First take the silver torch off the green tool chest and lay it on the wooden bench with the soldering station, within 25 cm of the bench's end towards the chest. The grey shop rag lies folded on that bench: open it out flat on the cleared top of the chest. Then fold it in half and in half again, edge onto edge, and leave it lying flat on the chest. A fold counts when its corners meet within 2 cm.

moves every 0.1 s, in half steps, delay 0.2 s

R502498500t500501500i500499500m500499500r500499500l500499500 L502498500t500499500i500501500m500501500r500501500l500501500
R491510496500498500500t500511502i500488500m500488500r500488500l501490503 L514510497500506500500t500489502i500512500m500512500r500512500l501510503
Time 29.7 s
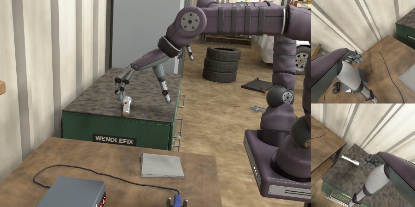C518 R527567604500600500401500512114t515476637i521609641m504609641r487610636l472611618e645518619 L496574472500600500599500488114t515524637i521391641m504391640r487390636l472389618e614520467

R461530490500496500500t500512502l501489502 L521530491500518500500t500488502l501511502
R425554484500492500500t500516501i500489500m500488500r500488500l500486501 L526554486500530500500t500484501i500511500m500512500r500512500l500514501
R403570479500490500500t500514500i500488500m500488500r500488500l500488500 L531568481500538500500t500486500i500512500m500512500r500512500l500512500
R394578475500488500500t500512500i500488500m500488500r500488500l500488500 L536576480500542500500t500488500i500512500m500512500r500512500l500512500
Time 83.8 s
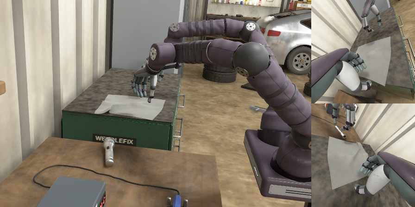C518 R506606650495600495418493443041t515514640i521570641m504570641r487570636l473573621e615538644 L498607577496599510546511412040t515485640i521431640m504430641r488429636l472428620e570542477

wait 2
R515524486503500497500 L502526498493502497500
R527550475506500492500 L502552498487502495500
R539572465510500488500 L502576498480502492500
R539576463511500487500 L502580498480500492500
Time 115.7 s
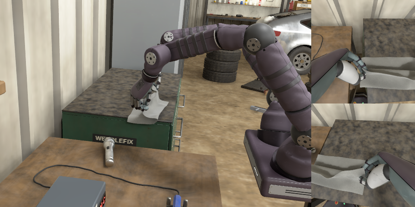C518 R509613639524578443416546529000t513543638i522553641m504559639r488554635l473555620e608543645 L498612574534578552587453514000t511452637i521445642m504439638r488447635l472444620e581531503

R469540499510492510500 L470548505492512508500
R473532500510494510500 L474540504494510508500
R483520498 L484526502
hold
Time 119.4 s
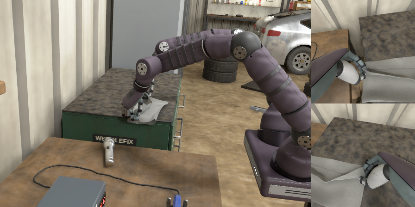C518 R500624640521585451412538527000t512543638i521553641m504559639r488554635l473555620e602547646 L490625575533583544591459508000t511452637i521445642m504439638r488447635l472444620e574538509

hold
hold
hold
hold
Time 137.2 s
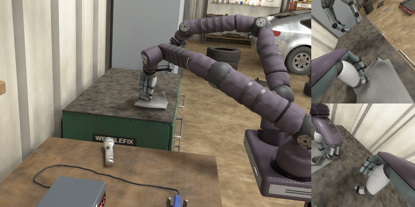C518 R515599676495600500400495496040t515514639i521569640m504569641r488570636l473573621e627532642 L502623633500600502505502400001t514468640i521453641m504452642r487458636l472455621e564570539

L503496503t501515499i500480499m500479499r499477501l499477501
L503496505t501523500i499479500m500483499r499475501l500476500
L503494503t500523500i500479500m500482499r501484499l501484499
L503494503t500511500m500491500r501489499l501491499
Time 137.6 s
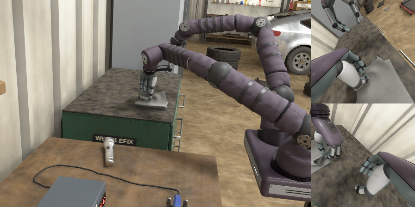C518 R515599676495600500400495496040t515514639i521569640m504569641r488570636l473573621e627532642 L502623634500600502505502400009t515469639i521446640m504443641r487446636l472443622e564570539

L503494503i500495500l500494499
L503496505
L503484505504500501500
L507464503511498502500r500499500
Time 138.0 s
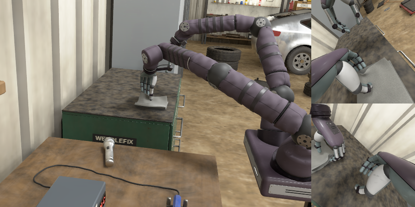C518 R515599676495600500400495496040t515514639i521569640m504569641r488570636l473573621e627532642 L502623635500600502505502400050t515491639i521425640m504426641r488426636l473425621e565571541

L510436492519494502500
L517416476523488503500
L527414449521482501500
L537428418511476502500
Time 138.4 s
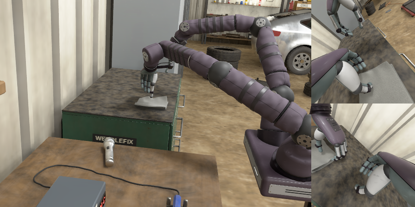C518 R515599676495600500400495496040t515514639i521569640m504569641r488570636l473573621e627532642 L503618636499600507506507400051t515491640i521425641m504425641r488425636l472423620e565567538

L541446392502474500500e539386381
L545456379495472497500
L546458377495472495500
L548458376493472495500
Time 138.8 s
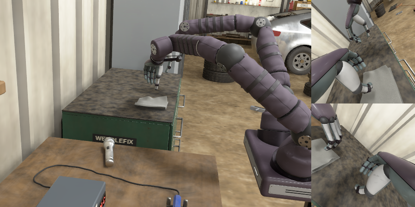C518 R515599676495600500400495496040t515514639i521569640m504569641r488570636l473573621e627532642 L508605625496599515518515403051t515491640i521425641m504425641r488425636l472423620e568547518

L547458379493474497500
L546460383493474497500
L543462390493476497500
L539466401493478497500
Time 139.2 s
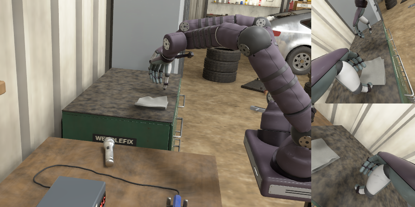C518 R515599676495600500400495495040t515514639i521569640m504569641r488570636l473573621e627532642 L515598605496599511535512407051t515491640i521425641m504425641r488425636l472423620e580531502

L532470415493480497500
L527474428494484499500
L519480449496488499500
L514488470
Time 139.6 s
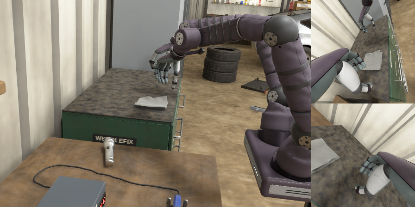C518 R515599676495600500400495495040t515514639i521569640m504569641r488570636l473573621e627532642 L522592586496600508549508413051t515491640i521425641m504425641r488425636l472423620e596522489

hold
hold
hold
L502498498
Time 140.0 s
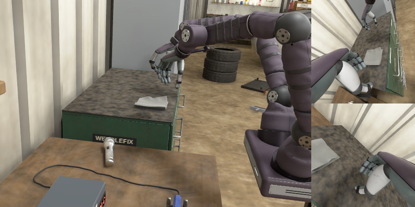C518 R515599676495600500400495496040t515514639i521569640m504569641r488570636l473573621e627532642 L524590581496600506552507415051t515491640i521425641m504425641r488425636l472423620e599520487

hold
L501498496
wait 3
R509508467501498494500
R516518435501498487500
R521528403500498484500
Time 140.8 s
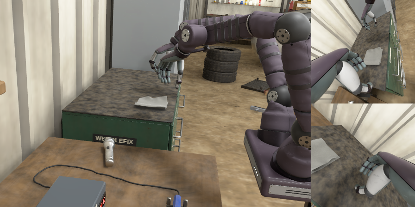C518 R515599676495600500400495496040t515514639i521569640m504569641r488570636l473573621e627532642 L523590580496600506552507415051t515491640i521425641m504425641r488425636l472423620e599520487

R525532392502500481500
R528536387502500481500
R528538385501500479500
R530538385501500479500
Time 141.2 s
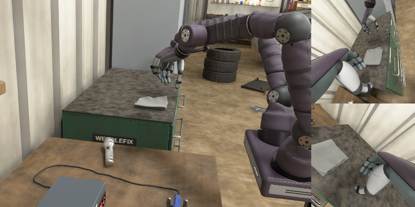C518 R518603663503600500400503495040t515514639i521569640m504569641r488570636l473573621e628529637 L523590580496600506552507415051t515491640i521425641m504425641r488425636l472423620e599520487

R526540390500500482500
R523552409501500487500
R516566433
R518570459
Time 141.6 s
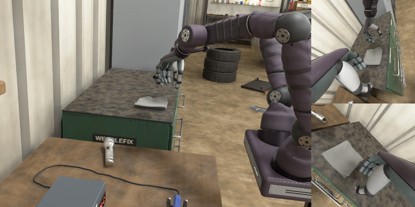C518 R523610644515599501401515495040t515514639i521569640m504569641r488570636l473573621e628526632 L523590580496600506552507415051t515491640i521425641m504425641r488425636l472423620e599521487

R521564475e496506509
R526548486
R523536493
R516520497
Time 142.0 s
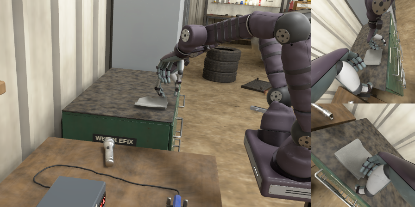C518 R526621635518598501402518495040t515514639i521569640m504569641r488570636l473573621e627526632 L523590580496600506552507415051t515491640i521425641m504425641r488425636l472423620e599521487

hold
hold
hold
R503478497
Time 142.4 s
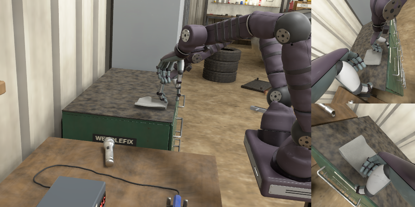C518 R528626634517598501402517495040t515514639i521569640m504569640r488570636l473573621e627526632 L523590580496600506552507415051t515491640i521425641m504425641r488425636l472423620e599520487

R504454501
R503424516498498502500
R506410536499496504500
R510410563498492509500
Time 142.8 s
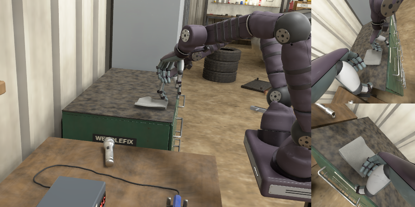C518 R529622634517598501402517495040t515514639i521569640m504570640r488570636l473573621e629525631 L523590580496600506552507415051t515491640i521425641m504425641r488425636l472423620e599521487

R515418585499488513500
R516426597497486515500
R516432597497486515500
R514438589497488515500
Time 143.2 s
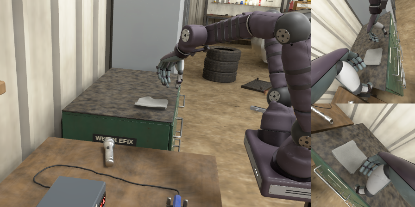C518 R530608645512599501401512490040t515514639i521569640m504570640r488570636l473573621e634523629 L523590580496600506552507415051t515491640i521425641m504425641r488425636l472423620e599521487

R514446579499490513500
R511456565498492511500
R510464553500494508500
R507476533
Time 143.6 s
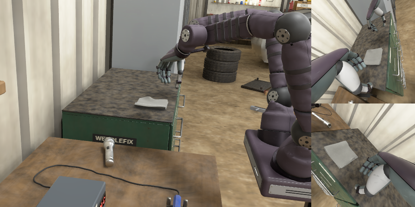C518 R532598661503600500402503483040t515514639i521569640m504570640r488570636l473573621e636523629 L523590580496600506552507415051t515491640i521425641m504425641r488425636l472423620e599521487

R505486515
hold
hold
hold
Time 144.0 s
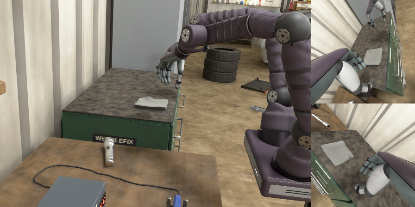C518 R532594666500600500402500481040t515514639i521569640m504570640r488570636l473573621e636523630 L523590581496600506552507415051t515491640i521425641m504425641r488425636l472423620e599521487

hold
hold
hold
hold
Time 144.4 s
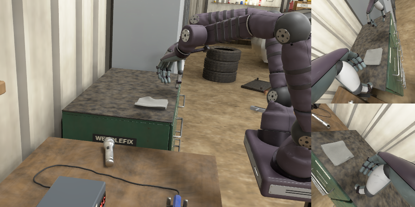C518 R532594667500600500402500481040t515514639i521569640m504570640r488570636l473573621e636523630 L523590581496600506552507415051t515491640i521425641m504425641r488425636l472423620e599521487

hold
hold
hold
hold
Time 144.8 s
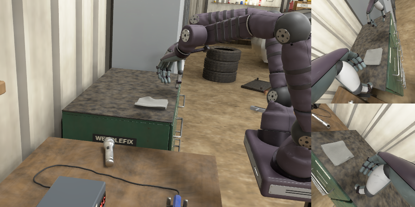C518 R532594667500600500402500481040t515514639i521569640m504570640r488570636l473573621e636523630 L523590581496600506552507415051t515491640i521425641m504425641r488425636l472423620e599521487

done
